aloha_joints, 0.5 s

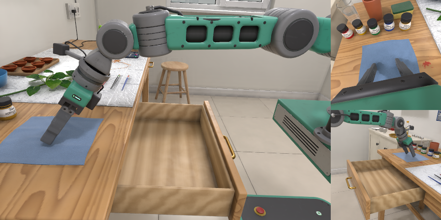R joints -98 71 3 26 0 44 0, -59 827 768, -8 59 -81, 99 14 0, 64. Torso joints 357. Camera -513 576 1056, 90 -2 -44, 0 -100 5
[-1.714, 1.246, 0.044, 0.445, 0.002, 0.772, 0.003, 0.58, 0.357]

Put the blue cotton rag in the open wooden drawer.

[-1.715, 1.263, 0.046, 0.439, 0.003, 0.749, 0.002, 0.49, 0.357]
